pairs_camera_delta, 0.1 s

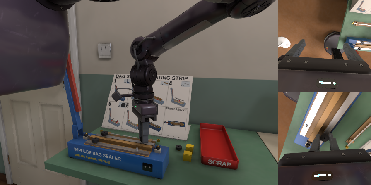R 14 149 586, 0 98 18, -28 -17 94, 24. L -387 -153 789, 0 98 18, 94 6 -33, 110. Base. Camera 341, 0 -98 -18

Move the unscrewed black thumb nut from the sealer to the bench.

R: position x=+1 y=-1 z=+0 rotation rx=-0.1 ry=-25.1 rz=-4.7 grip=-3 | L: position x=+0 y=+0 z=+0 rotation rx=+0.0 ry=+0.0 rz=+0.0 | base forward=+0 left=+0 turn_left=+0.0
